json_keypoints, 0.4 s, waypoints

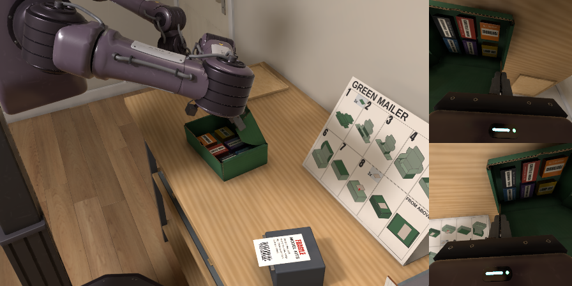R 510 -115 170, 43 -1 -90, 8 100 3, 2. L 515 98 167, 44 1 -90, -4 100 -2, 2. Base. Camera -25 -983 860, 37 72 -59, 86 -50 -6
{"right": {"points": [457.8, -114.3, 278.1, 509.0, -126.3, 169.7, 510.7, -104.6, 170.3]}, "left": {"points": [462.0, 97.2, 274.7, 514.1, 108.7, 166.6, 515.0, 87.0, 167.0]}, "base": [0.0, 0.0, 0.000]}

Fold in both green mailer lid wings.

{"right": {"points": [406.4, -110.4, 228.7, 485.0, -122.2, 138.2, 486.7, -101.9, 139.3]}, "left": {"points": [409.1, 94.9, 228.5, 488.1, 103.8, 138.1, 489.1, 83.9, 139.1]}, "base": [0.1, -0.1, 0.000]}
